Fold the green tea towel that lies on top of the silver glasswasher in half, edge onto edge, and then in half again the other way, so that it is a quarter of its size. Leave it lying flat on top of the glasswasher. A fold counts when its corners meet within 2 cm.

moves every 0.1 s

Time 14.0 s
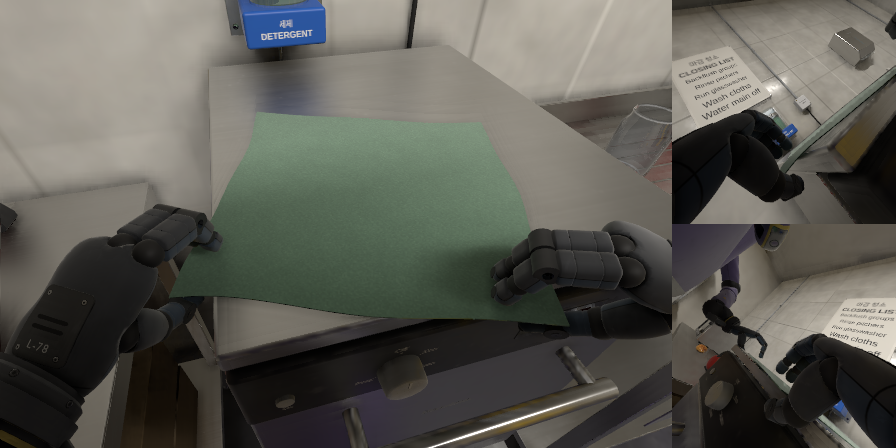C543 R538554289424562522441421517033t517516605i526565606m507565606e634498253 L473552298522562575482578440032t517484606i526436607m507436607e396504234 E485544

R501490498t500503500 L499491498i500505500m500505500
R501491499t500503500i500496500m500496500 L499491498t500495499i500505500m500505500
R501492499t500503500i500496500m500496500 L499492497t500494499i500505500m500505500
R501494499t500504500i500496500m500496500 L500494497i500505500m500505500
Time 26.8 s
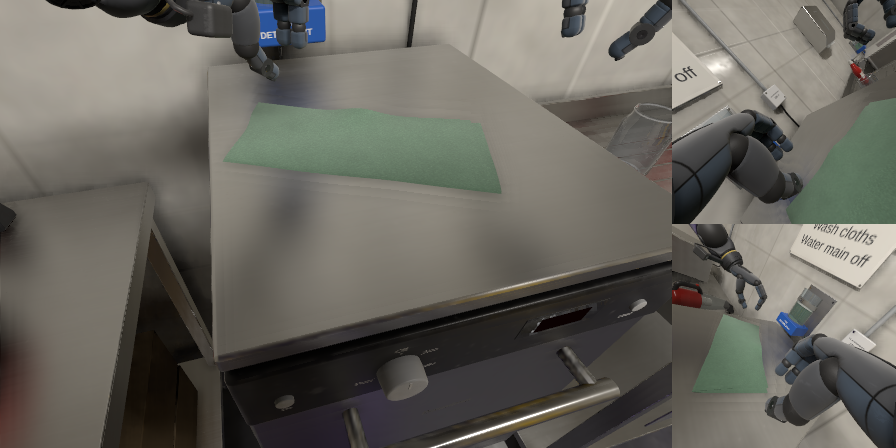C543 R564521340476597503425480563029t517518606i526562606m507562606e633468266 L487527350524588541454547425029t517482605i526438607m507438607e419480259 E485544

R516491484507489493500 L491499491499505500500
R514493486505491494500 L492500491499504500500
R511494488504493495500 L494500493500503500500
R505496493503496497500 L496500495500502500500
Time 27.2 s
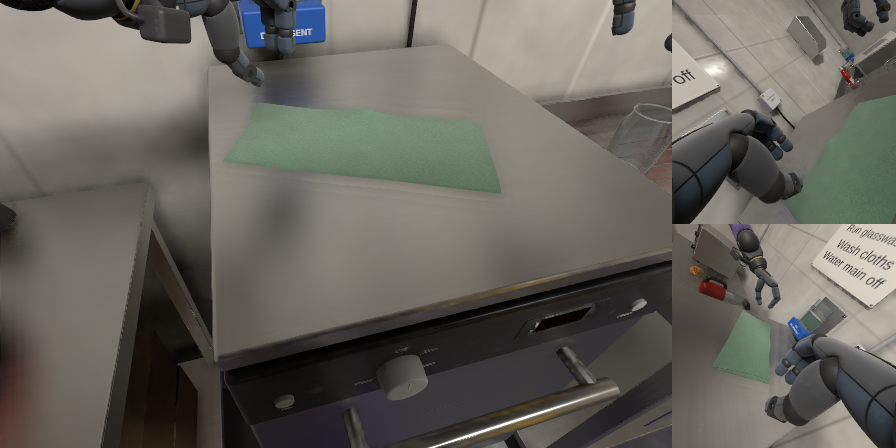C543 R570519335484598508416482551029t517518606i526562606m507562606e637467260 L484528347527588539450547428029t517482605i526438607m507438607e416476258 E485544

R501498497
L499498498
hold
hold
hold
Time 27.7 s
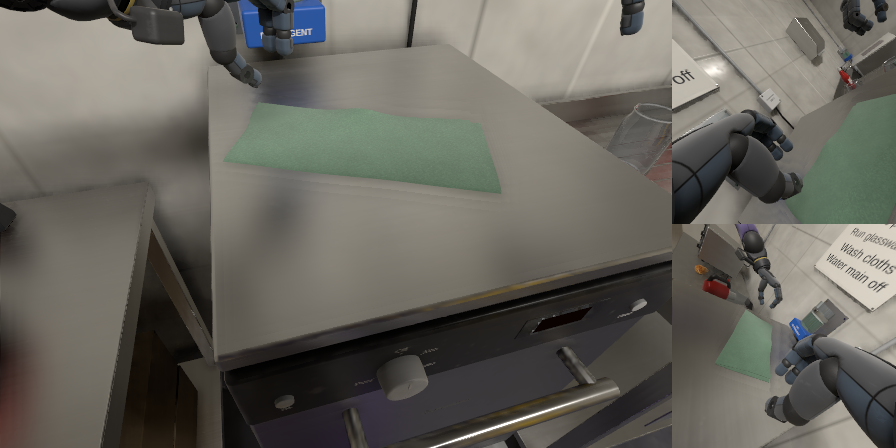C543 R571518334485598509415482549029t517518606i526562606m507562606e637467260 L484528347527588538449547428029t517482605i526438607m507438607e416476258 E485544

R499498497
L499498497
hold
hold
hold
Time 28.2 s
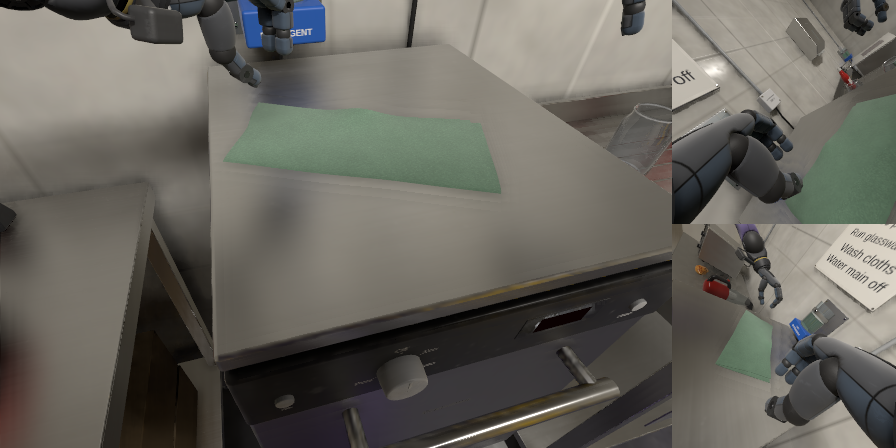C543 R571518334485598509415482549029t517518606i526562606m507562606e637467260 L484527347527588538449547428029t517482605i526438607m507438607e415476258 E485544

R489503500500500501500t500498500i500502500m500502500
R478508502501499502500
R468513504502499503500
R463515505503499504500
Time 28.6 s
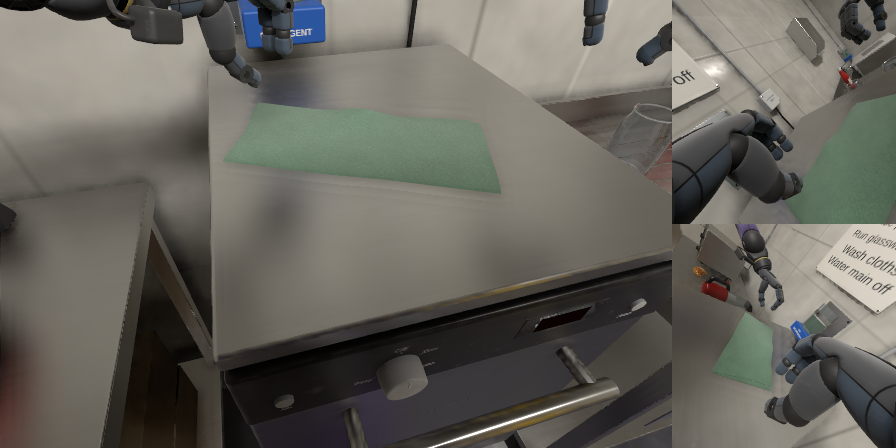C543 R563522336482598510415479548032t517516606i526564606m507564606e634468264 L484527347527588538449547428029t517482605i526438607m507438607e415476258 E485544

R459519505503499506500e480505526
R457521506503498507500
R457523506504498507500
R458526505505498508500
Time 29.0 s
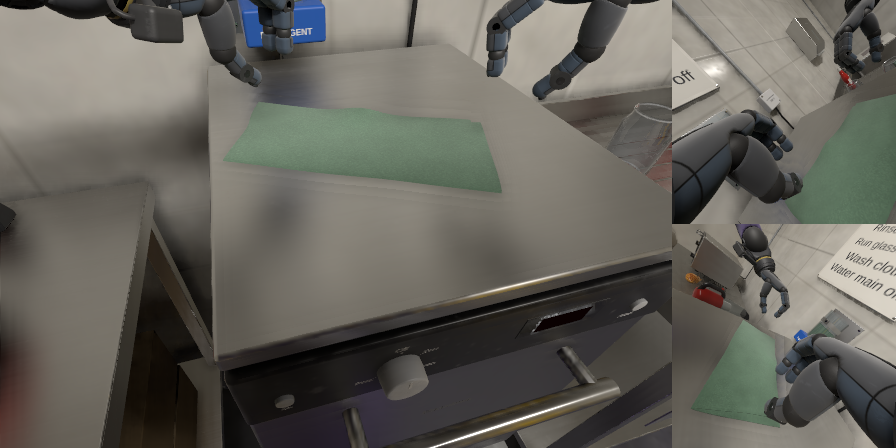C543 R543533339471595515416468544032t517516606i526564606m507564606e623476277 L484527347527588538449547428029t517482605i526438607m507438607e415475258 E485544

R462525505505498508500
R468525504505498508500
R476522502505498508500
R484519500504498508500
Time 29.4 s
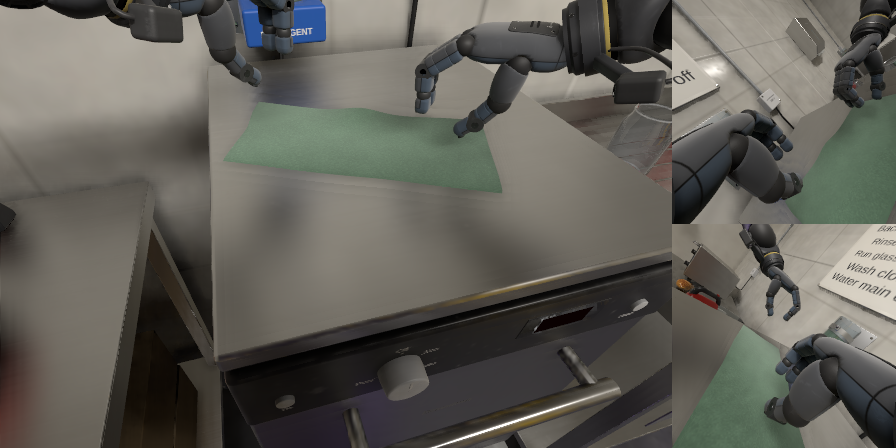C543 R530544342459589519420455539032t517516606i526564606m507564606e616492277 L484527346527588538449547428029t517482605i526438607m507438607e415475258 E485544

R492513500503499506500
R497509499502500504500 L500499498
R503503498
R510500496
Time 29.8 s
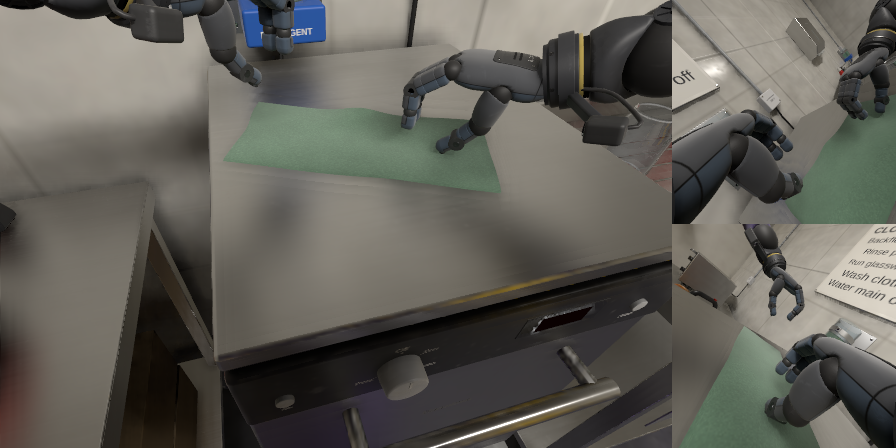C543 R529547342455587521422450537031t517517606i526564606m507564606e616498276 L484527347527588538449547428029t517482605i526438607m507438607e416476258 E485544

R519500495t500499500
R525499494
R532499493e516498485
R536499492t500497500e517497484
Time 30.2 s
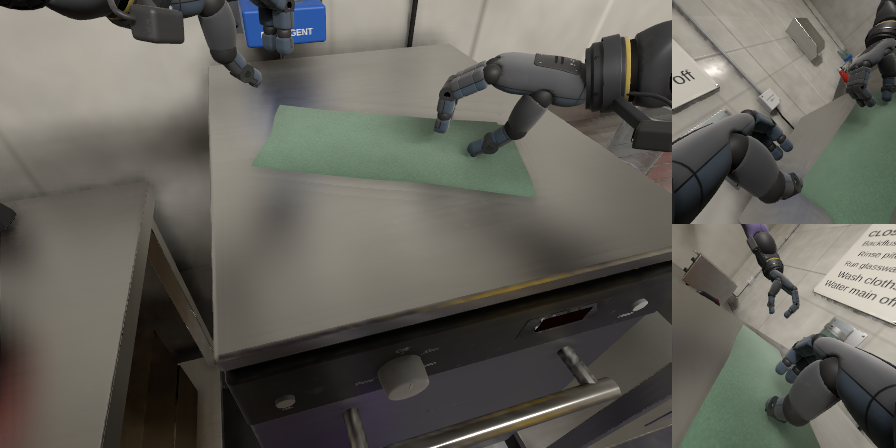C543 R540547340455587521422450537030t517518606i526564606m507564606e622498270 L484527347527588538449547428029t517482605i526438607m507438607e416476258 E485544

R537499491e516500482
R537499491t500496500
R537499492
R537499492e512503482
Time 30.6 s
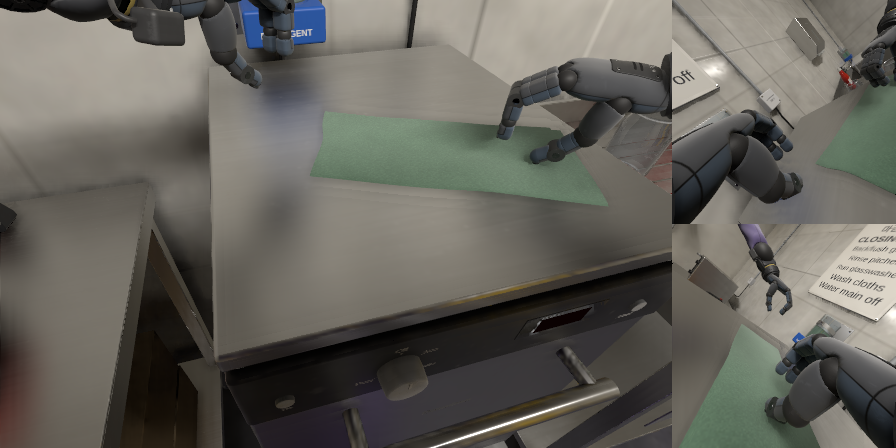C543 R556547337455587521422450537031t517517605i526564606m507564606e629497262 L484528347527588538449547428029t517482605i526438607m507438607e416476258 E485544

R538500492e510506481
R537500492t499497500e509504482
R532499493e506503486
R526500493e504503489
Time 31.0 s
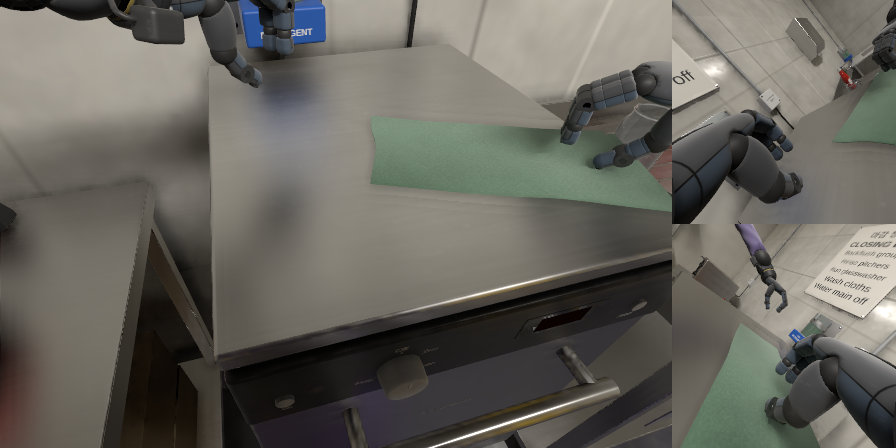C543 R571547334455587521422450537032t517517605i526564606m507564606e634498254 L484527347527588538449547428029t517482605i526438607m507438607e416476258 E485544

R519500495t499496501e502503493
R512499496
R506495498501499500500
R503490498501497501500
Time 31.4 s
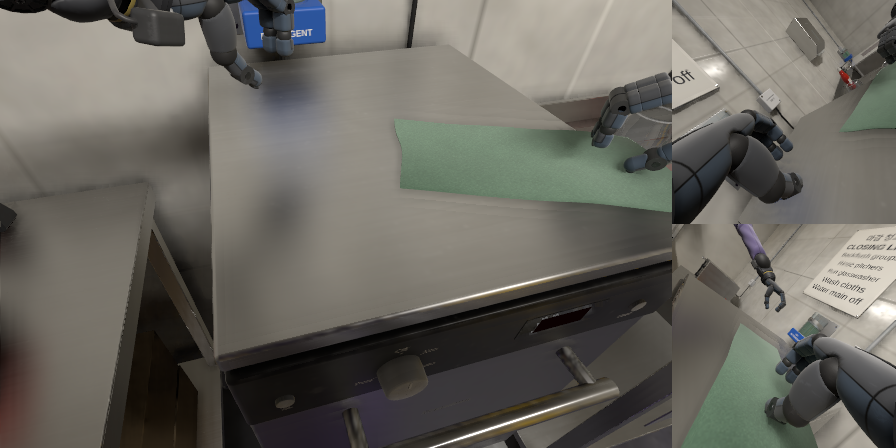C543 R578547333455587521421450536033t516516606i526564606m507564606e635498251 L484528347527588538449547428029t517482605i526438607m507438607e416476258 E485544

R504484497501495502500t500497500
R509480497501494502500t500501500
R518479495501492503500t501503499e500500501
R525481493501490504500e497505501
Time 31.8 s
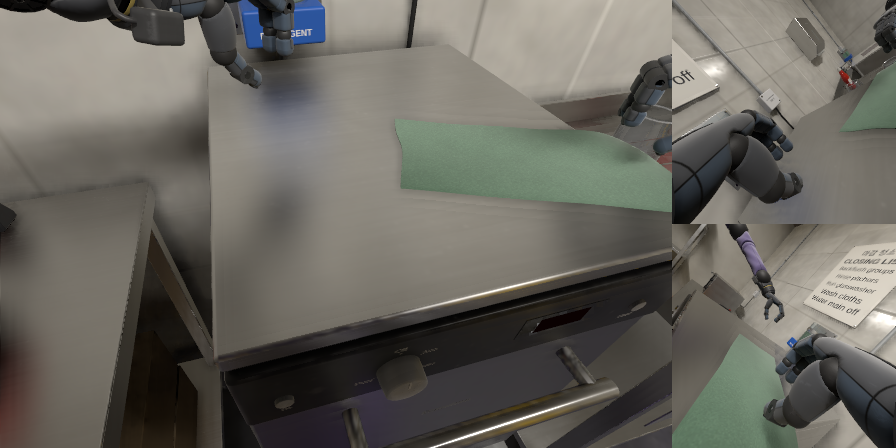C543 R583539332450585518420447528034t516514606i526564606m507564606e636496251 L484527347527588538449547428029t517482605i526438607m507438607e415476258 E485544

R528487492501489504500e495505505
R527492492501489503500e493505509
R519497494501491503500
R509499496501493502500
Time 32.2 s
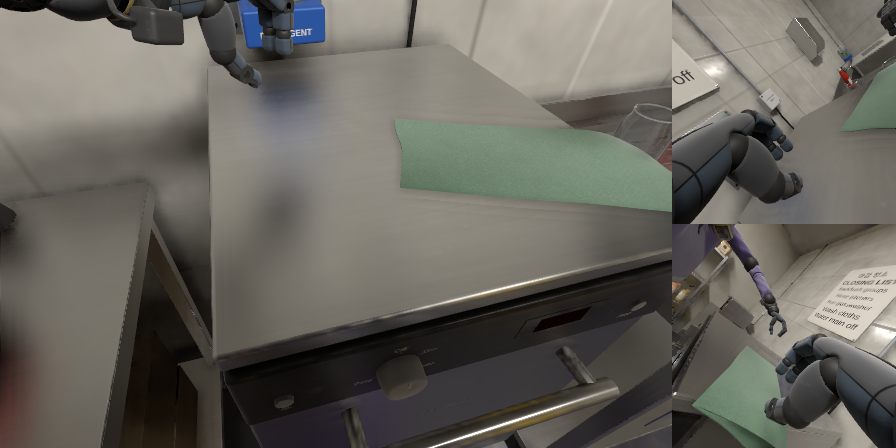C543 R594536329443581511420442514032t517517605i526564606m507564606e633499254 L484528347527588538449547428029t517482605i526438607m507438607e415476258 E485544

R502500497500495501500
hold
hold
hold
hold
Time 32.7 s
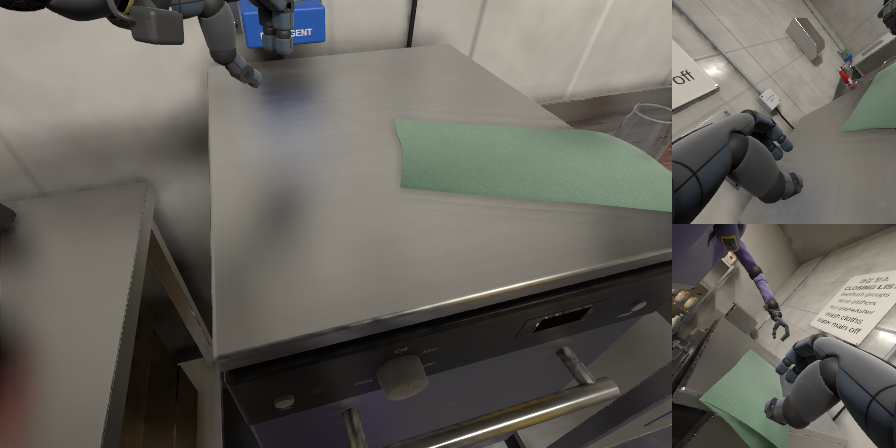C543 R594536329442581509420441512032t517517605i526564606m507564606e632499255 L484527347527588538449547428029t517482605i526438607m507438607e415476258 E485544

hold
R504507497501502504500t500490500i500510500m500510500
R507516496502504508500e490520498
R507525496503506511500e483529499
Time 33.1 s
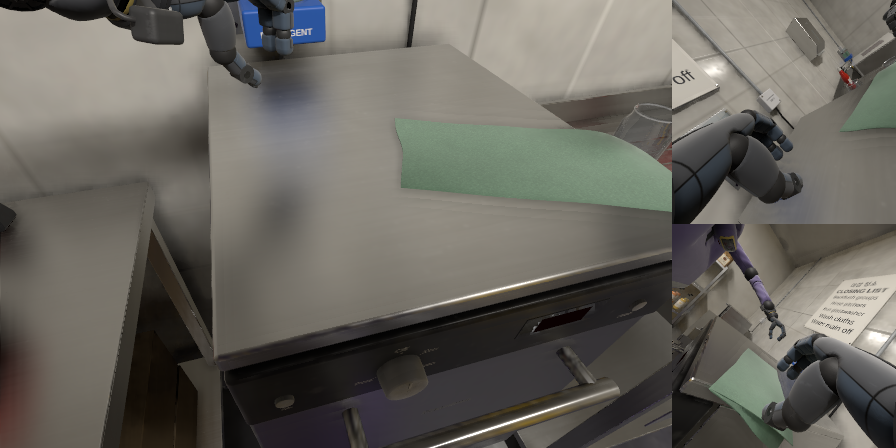C543 R596541329436576513425435514047t517509605i526572606m507572606e630503255 L484527347527588538449547428029t517482605i526438607m507438607e415476258 E485544

R503530496503506513500t500496500e475531504
R494531498502504512500e472527511
R485528501502502509500e472520515
R479519504502501505500e478513513
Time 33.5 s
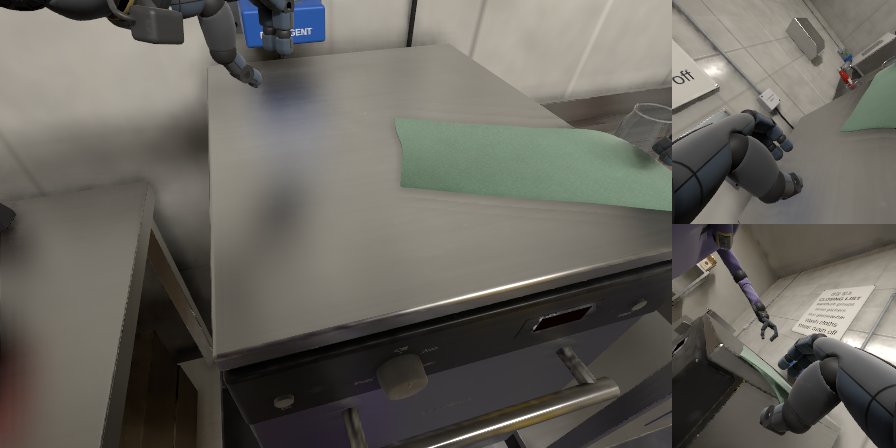C543 R593554329425564519438423515052t517507605i526574606m507574606e620514258 L484527347527588538449547428029t517482605i526438607m507438607e415476258 E485544

R476510504501501503500e484509509
R480503503500500502500
R485499501500500502500
R492498500
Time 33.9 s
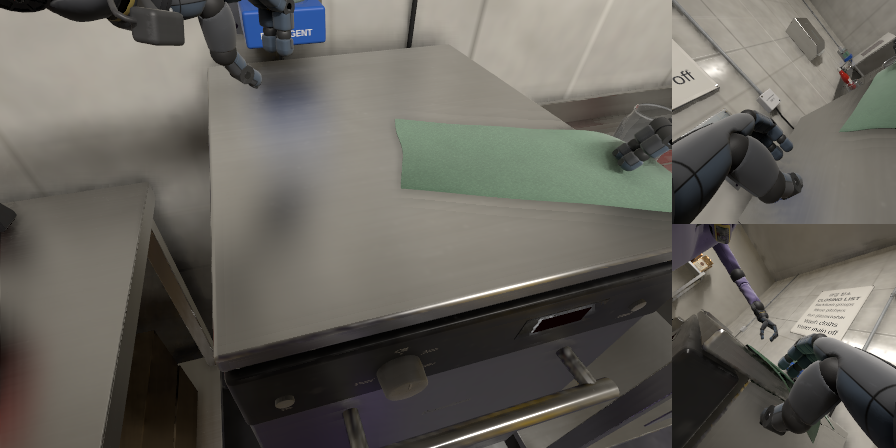C543 R585556331423561519441421515052t517507605i526574606m507574606e615518260 L484528347527588538449547428029t517482605i526438607m507438607e416476258 E485544

hold
hold
R499498498
R499497498t500507500i500495500m500495500
R500494498
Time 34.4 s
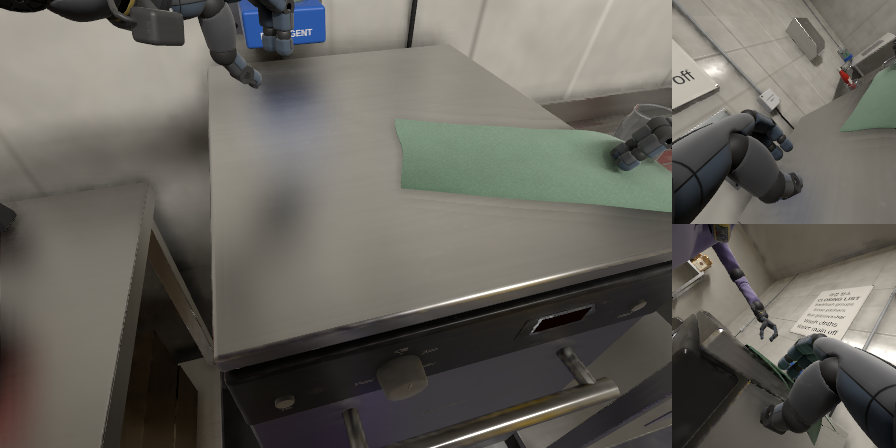C543 R585556331423561519441421515047t517509605i526572606m507572606e615518260 L484528347527588538449547428029t517482605i526438607m507438607e415476258 E485544

R500491498i500495500m500495500
R500489498t500505500i500495500m500495500
R501489498i500495500m500495500
R501489498t500503500i500495500m500495500
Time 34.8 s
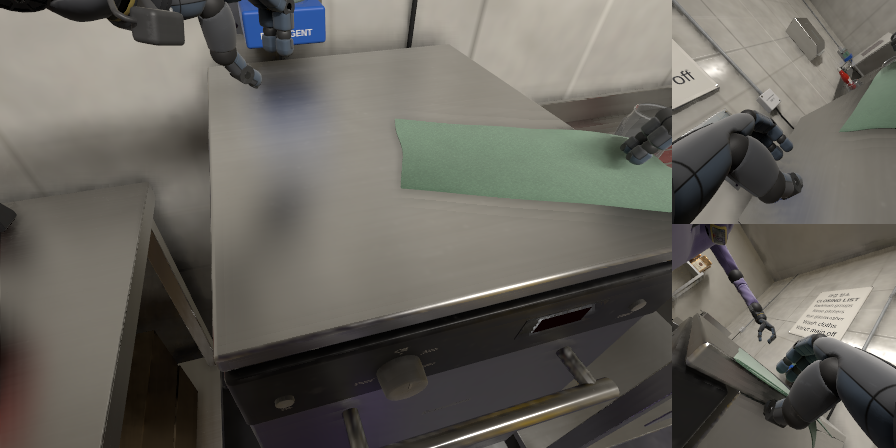C543 R586552331424561519440421515036t517515605i526566606m507566606e617517258 L484528347527588538449547428029t517482605i526438607m507438607e415476258 E485544

R500489497t500503500i500495500m500495500
R500491497t500503500i500495500m500495500
R501493498t500503500i500495500m500495500
R501495499501500500500t500503500i500495500m500495500
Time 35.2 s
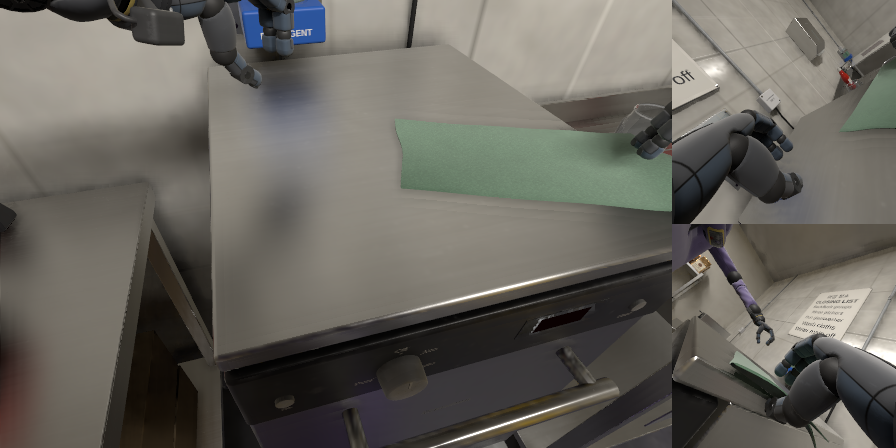C543 R587549331423561519440421515026t517518605i526559606m507559606e619516256 L484528347527588538449547428029t517482605i526438607m507438607e415476258 E485544

Rt500504500i500495500m500495500e496503501
R500498498i500495500m500495500
Rt500498500i500495500m500495500
R500498497i500495500m500495500
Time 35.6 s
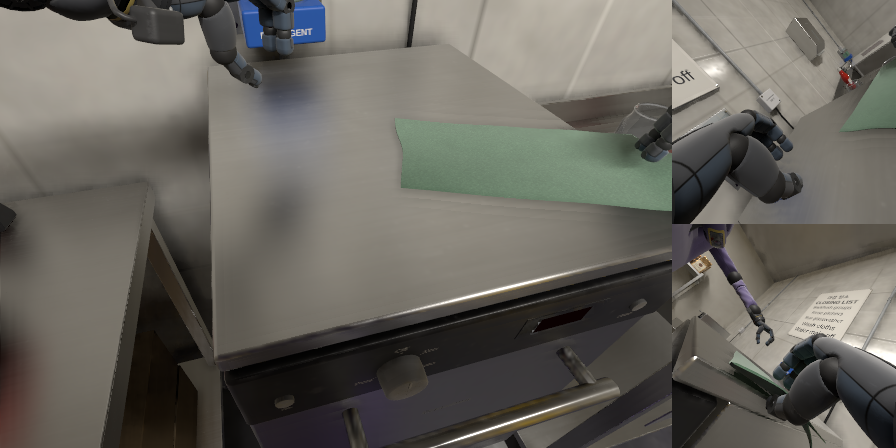C543 R587549331423561520440421515019t517519605i526554606m507554606e619517256 L484527347527588538449547428029t517482605i526438607m507438607e415476258 E485544

R501498498i500495500m500495500
R501498498i500495500m500495500
Ri500495500m500495500
R500498498i500495500m500495500
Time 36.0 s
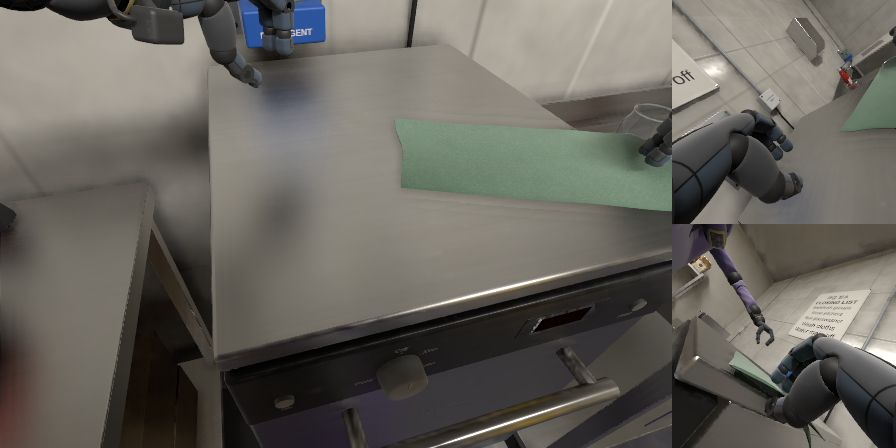C543 R588549331423561520440421515016t517517605i526548606m507548606e619517256 L484527347527588538449547428029t517482605i526438607m507438607e415476258 E485544

R500498498i500495500m500495500
R500498498i500495500m500495500
Ri500495500m500495500
R498494498500500498500t500503500i500499500m500499500
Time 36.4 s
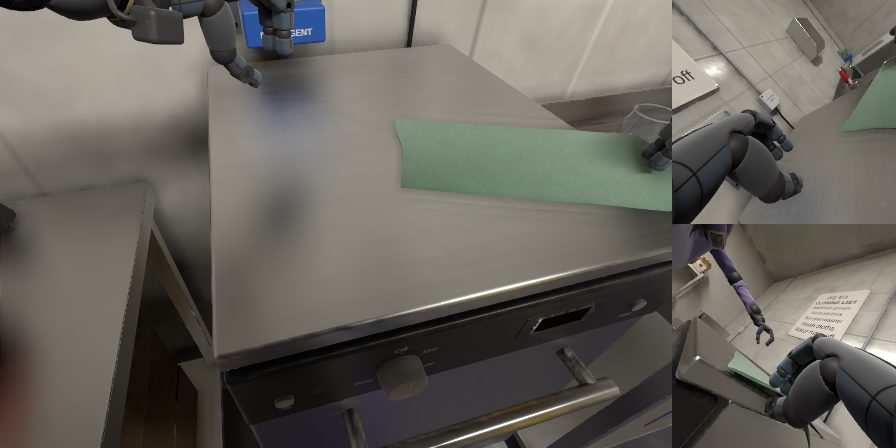C543 R588548331424562519440422515009t517517605i526542606m507542606e619516255 L484527347527588538449547428029t517482605i526438607m507438607e415476258 E485544

R496488499499500496500t500512498i500495497m500498498
R493482499499500494500t500508500i500498500m500498500
R489476500499500492500t500507500
R482470500499500490500t500504501
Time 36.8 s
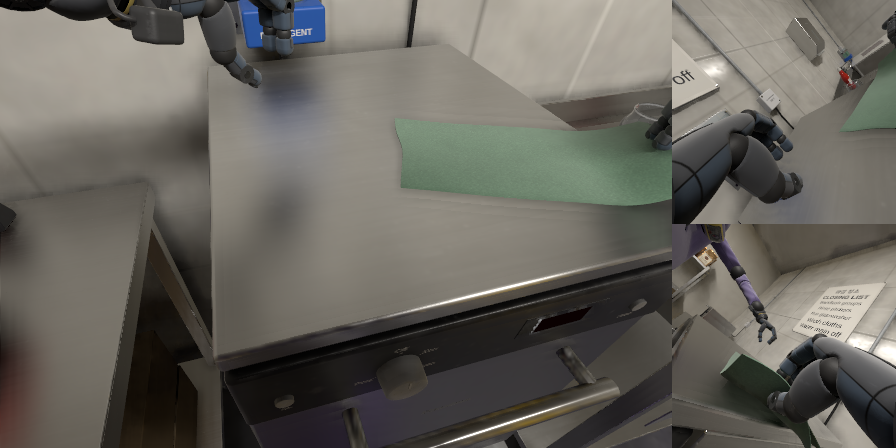C543 R584541331431570518432428516002t517524606i526541607m507541607e624514252 L484527347527588538449547428029t517482605i526438607m507438607e415476258 E485544

R475466501498500488500t500506500
R468467502498500486500t500507500
R464470503498500485500
R462474503498500485500t501517495i500489494m500493497
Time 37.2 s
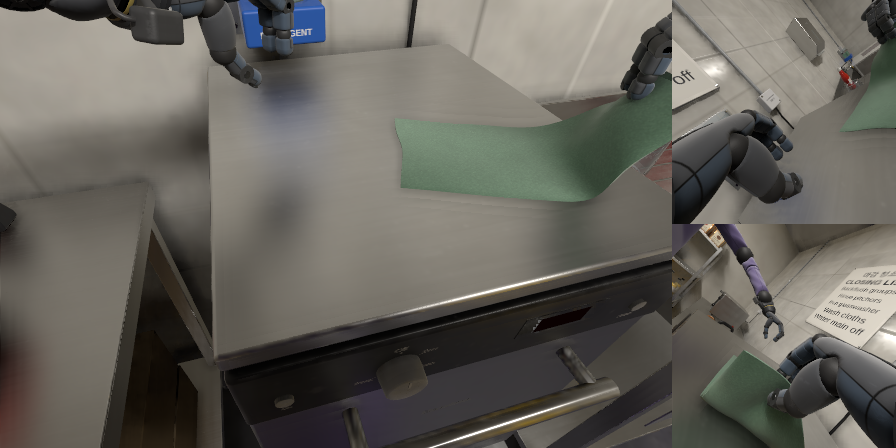C543 R571529333447583516419445518002t517525607i526543608m507543608e629506253 L484527347527588538449547428029t517482605i526438607m507438607e415476258 E485544

R463480503499500487500t503529488i500481488m500488494e499482519
R468486503499500489500t504537481i500476483m500485491
R475491502499500491500
R485495500499500495500
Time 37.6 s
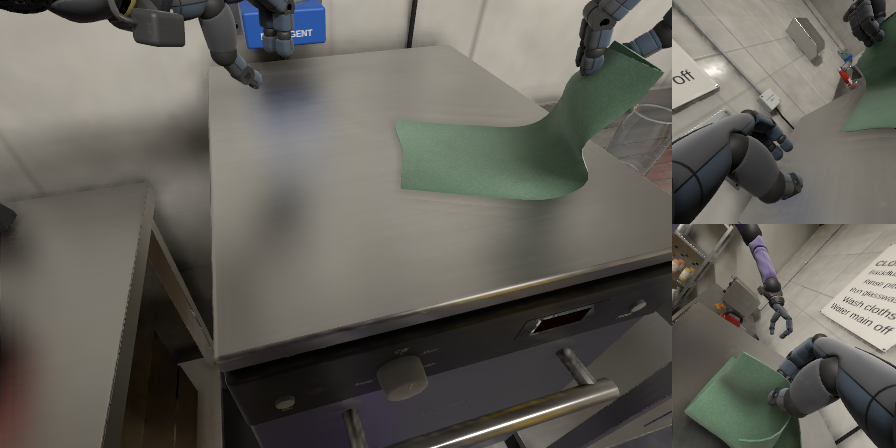C543 R559525335461591514411459519000t517527606i526542607m507542607e628500260 L484528347527588538449547428029t517482605i526438607m507438607e416476258 E485544

R495497498
hold
hold
hold
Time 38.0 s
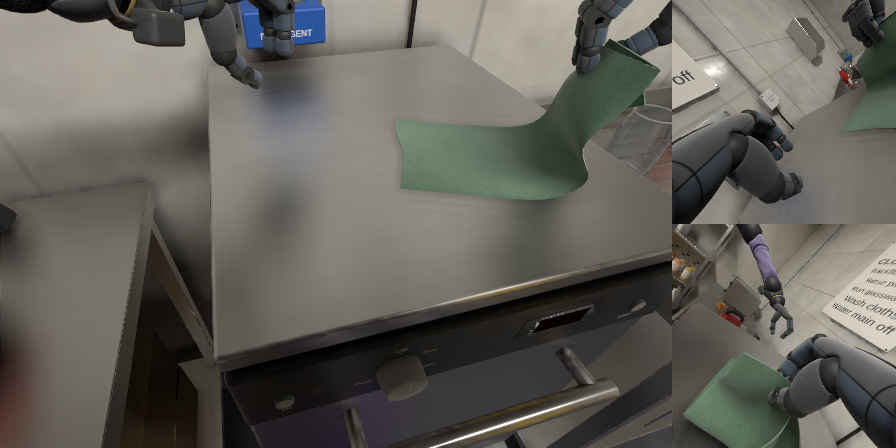C543 R559525334461591514411459519000t517527606i526542607m507542607e628500261 L484528347527588538449547428029t517482605i526438607m507438607e415476258 E485544

hold
hold
hold
hold
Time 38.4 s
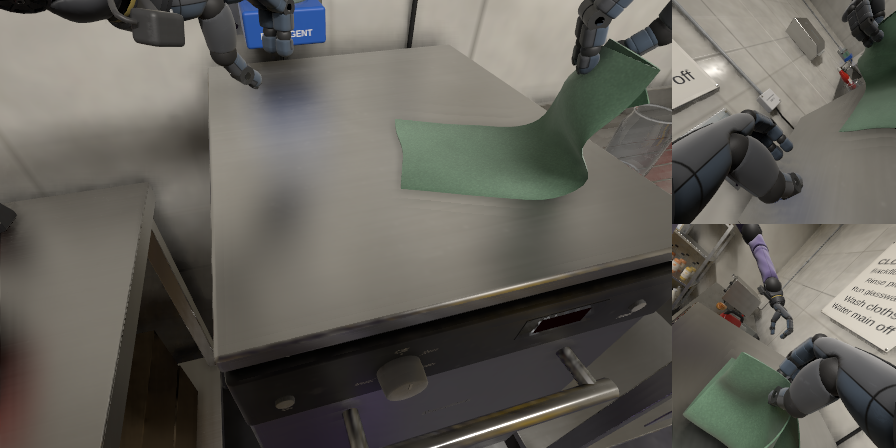C543 R559525334461591514411459519000t517527606i526542607m507542607e628500261 L484528347527588538449547428029t517482605i526438607m507438607e416476258 E485544

hold
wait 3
R490499499500500499500
R480500501500500498500
R471503503500500497500
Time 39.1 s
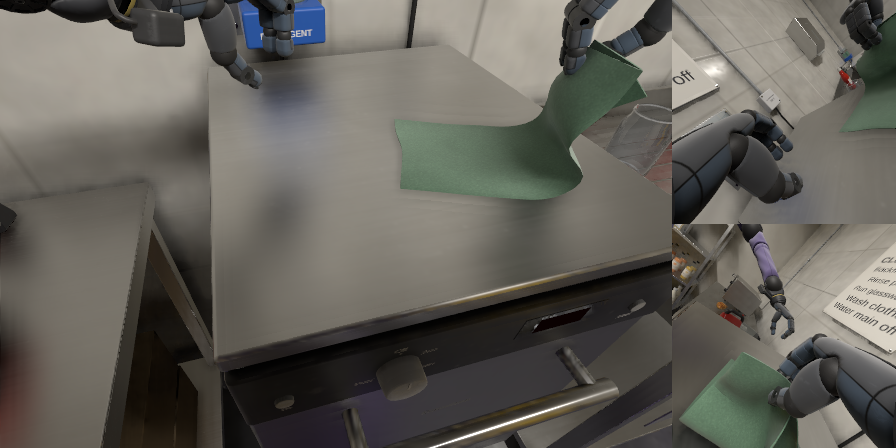C543 R555525335462592514410460519000t517527606i526542607m507542607e626501263 L484528347527588538449547428029t517482605i526438607m507438607e415476258 E485544

R466507504501500497500
R464513504501500497500
R464518505500500497500
R466522505500500496500
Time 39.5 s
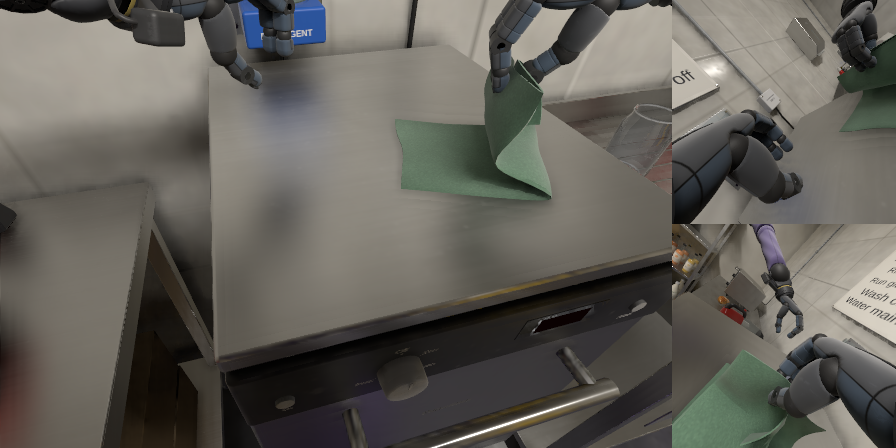C543 R541531338466593514409464519000t517527606i526542607m507542607e617506269 L484528347527588538449547428029t517482605i526438607m507438607e416476258 E485544

R469524504500500496500
R477524503500500496500
R485521501500500496500
R492515500501500497500
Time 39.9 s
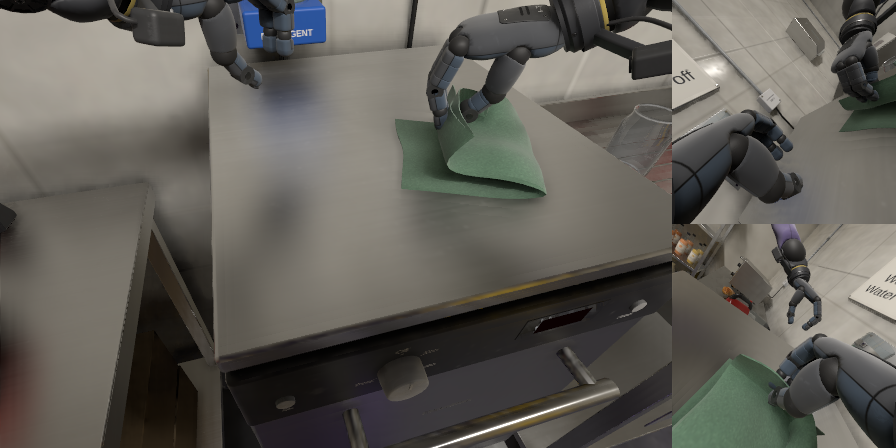C543 R531542340472595513407470519000t517527606i526542607m507542607e608510273 L484528347527588538449547428029t517482605i526438607m507438607e416476258 E485544

R496510499501500497500
R498505498
hold
R500499499
hold
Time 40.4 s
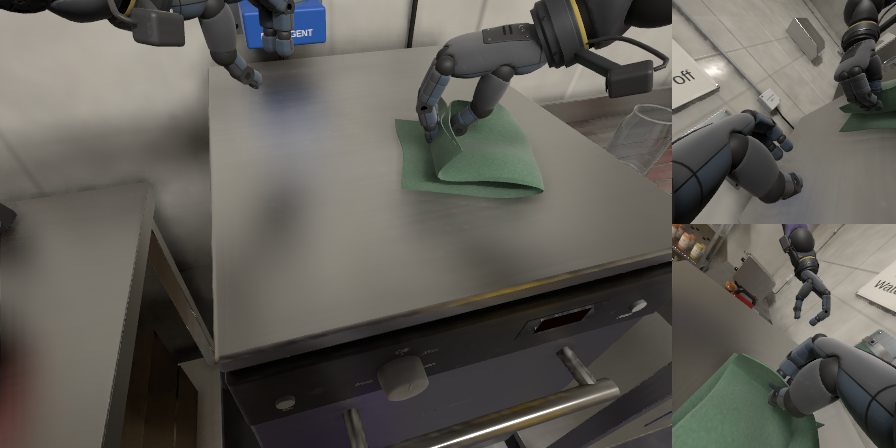C543 R530545340475596514406472519000t517527606i526542607m507542607e607511273 L484528347527588538449547428029t517482605i526438607m507438607e416476258 E485544

R500498498500500499500 L499498497
R499498498499500495500 L497497495499500500500
R498498499499500490500 L495495492498500501500
R496499499499500486500 L493493490498499502500
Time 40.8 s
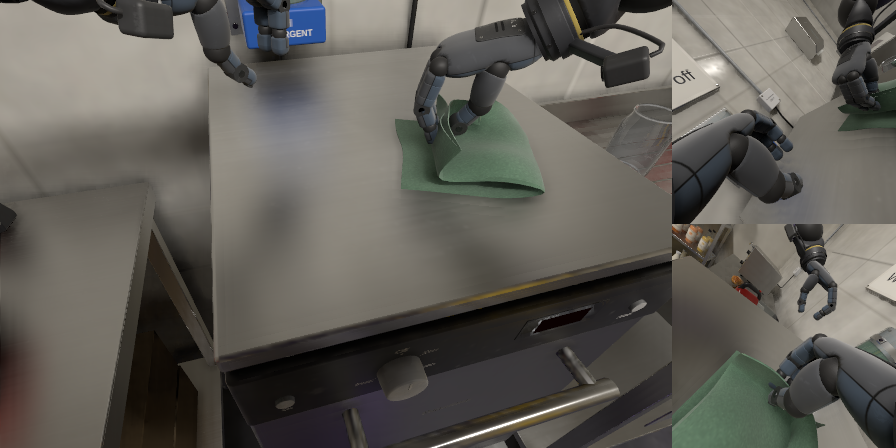C543 R530545340487598513403485519000t517527606i526542607m507542607e605508277 L482526344525590536449544427029t517482605i526438607m507438607e413473257 E485544

R495499499498500483500 L492492488497499502500
R495499498498500482500 L491491488497499502500
R496498498498500482500 L491492487497500502500
R496499499498500482500 L492492487496500502500
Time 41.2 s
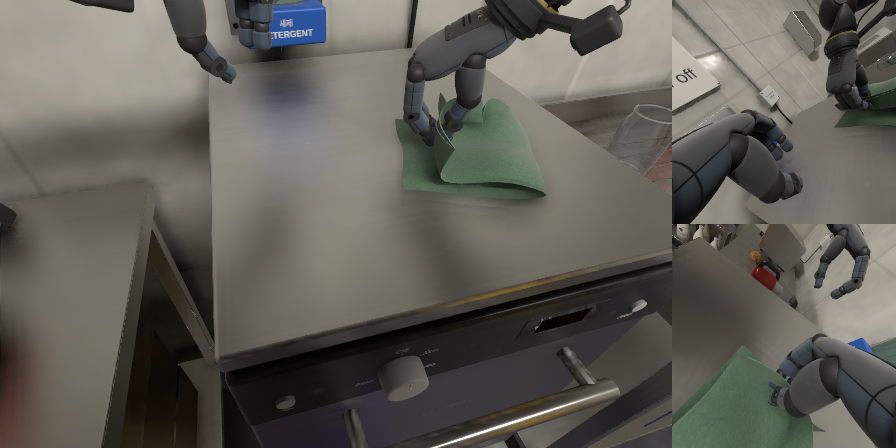C543 R529545340511599510402509519000t517527606i526542607m507542607e600505282 L479524340523592533448540425029t517482605i526438607m507438607e410468256 E485544

R496499499498500482500 L492491488496499502500
R496499499498500482500 L492492488497499502500
R496499499498500481500 L492492487497500502500
R496500498498500481500 L492492487497500502500
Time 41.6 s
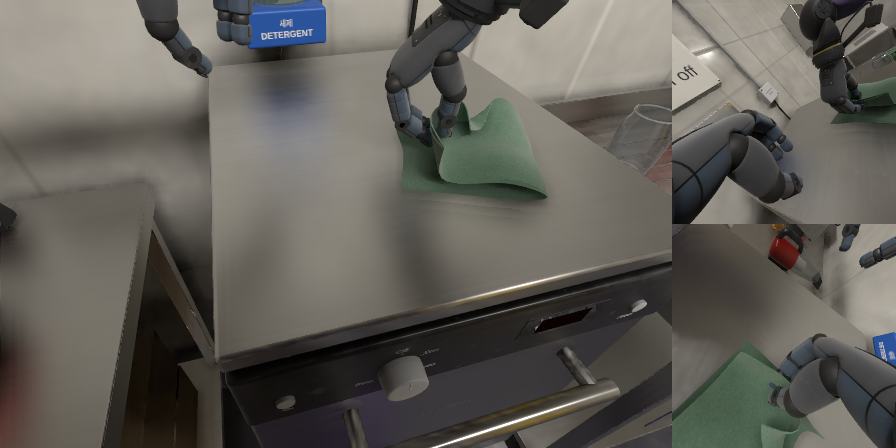C543 R528546340538592506409536519000t517527606i526542607m507542607e590500288 L475521335520594528448535422029t517482605i526438607m507438607e408460254 E485544

R497500498499500482500 L492492487497499502500
R497500499499500483500 L493492488497499502500
R497500499498500484500 L493493489497500502500
R498499498498500486500 L495494490497500502500
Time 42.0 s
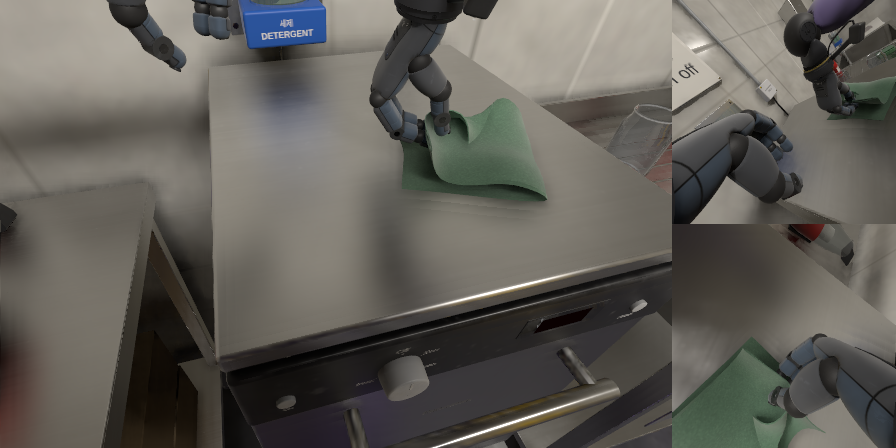C543 R528546340559580504420558518000t517527606i526542607m507542607e579497292 L472518331516596525447530420029t517482605i526438607m507438607e406453252 E485544

R499499498499499489500 L496495492
R499499499500499494500 L498496494499500501500
hold
hold
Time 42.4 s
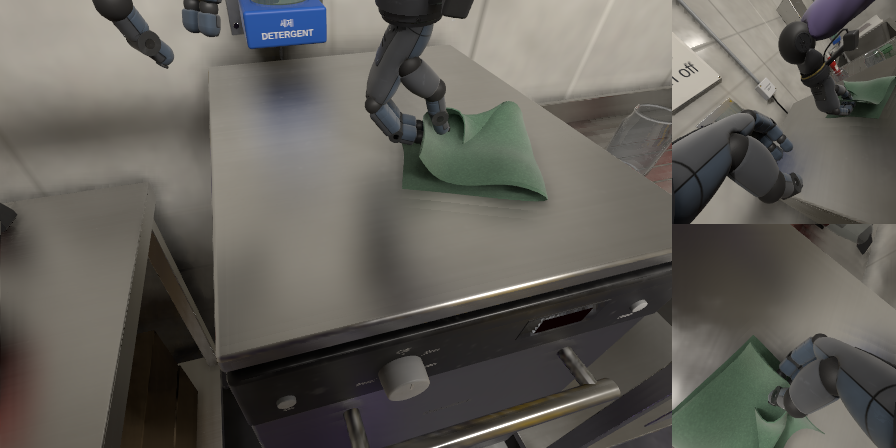C543 R527546340565576504425564517000t517527606i526542607m507542607e574496293 L471517330515596523447528420029t517482605i526438607m507438607e406449251 E485544

hold
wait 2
R501499498 L501499499
L502499499
hold
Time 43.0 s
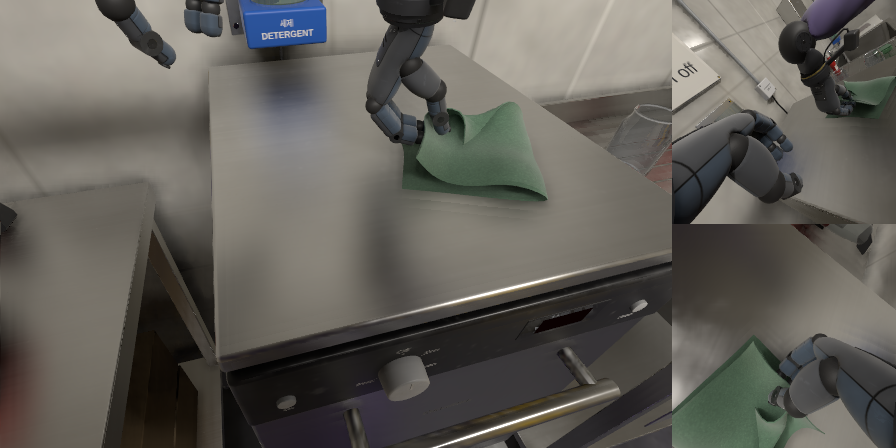C543 R528546340565576504425564517000t517527606i526542607m507542607e575496292 L471517330515596523447528420029t517482605i526438607m507438607e407449251 E485544

hold
hold
L508505489502499499500t500497500i500505500m500505500
L517509480504498498500
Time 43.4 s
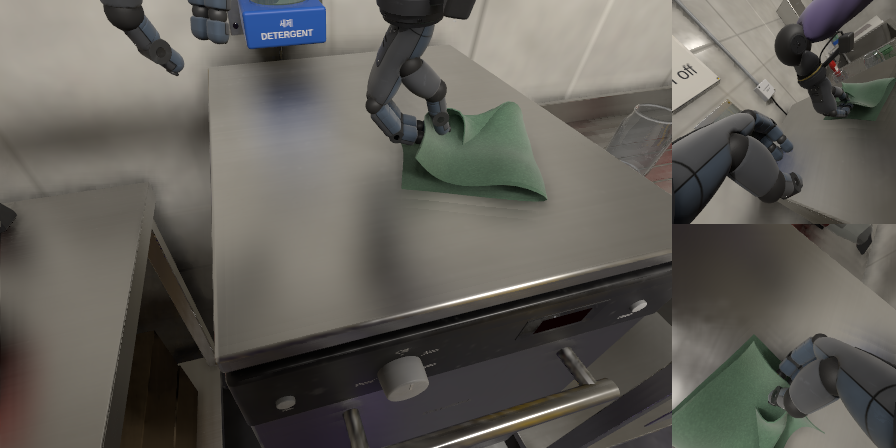C543 R528546340565576504425564517000t517527606i526542607m507542607e574496292 L475520326516595526449530420024t517480605i526441607m507441607e402458250 E485544

L523512475506496497500t500497500i500505500m500505500e484549496
L531512474508495496500t500497500i500504500m500504500e494550498
L540515475510495496500t500497500
L546516478511495495500t500497500
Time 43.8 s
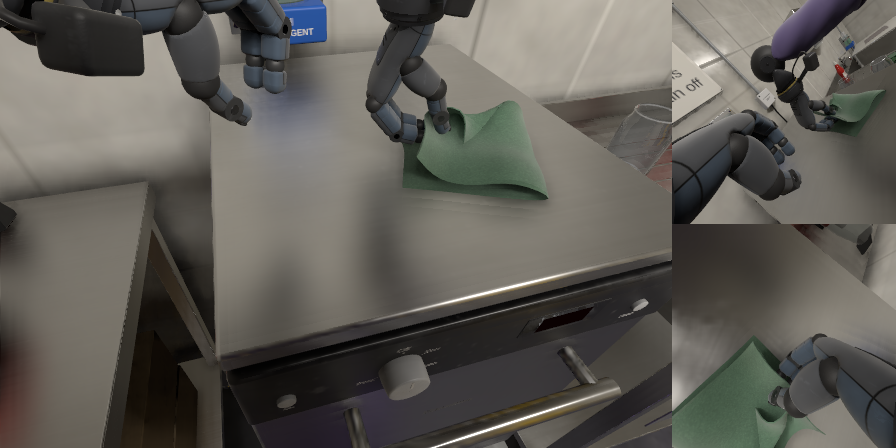C543 R528546340565576504425564517000t517527606i526542607m507542607e575496293 L491526316520590539457544421017t517477605i526445607m507445607e404481251 E485544

L549517483512494494500t500501500e528555506
R501499499 L551517488512494494500t500494499i500505498m500503499e538550507
L552517494513494494500t500498500i500501500m500501500e544549504
L552517499513493494500t500493498i500505498m500503499e551546501
